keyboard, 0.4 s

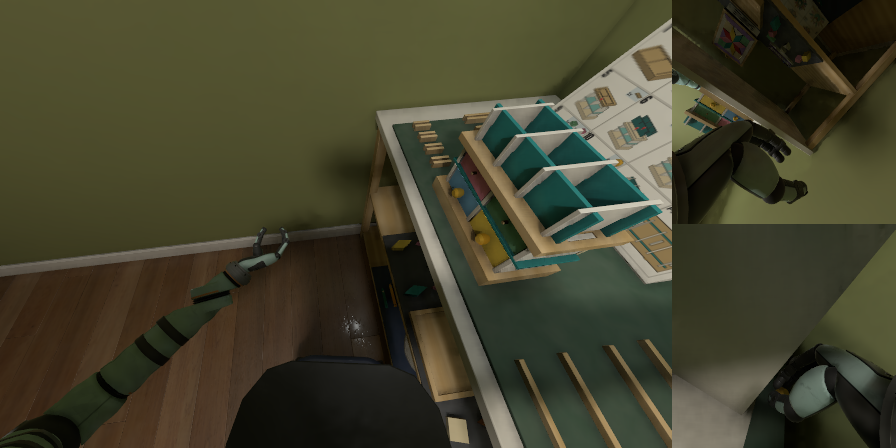R 746 394 261, 7 97 25, 7 -25 97, 9, tips 14 31 102, 18 47 102, 3 58 104. L -172 515 286, 8 -6 99, -100 0 8, 36, tips 12 -15 105, 18 -63 105, 3 -63 105. Base. Camera 1218, -1 86 52, 100 1 0

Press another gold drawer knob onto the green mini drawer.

R> d1 r2 z21 thumb -1 -12 2 index 0 13 3 middle 0 5 1 L> x1
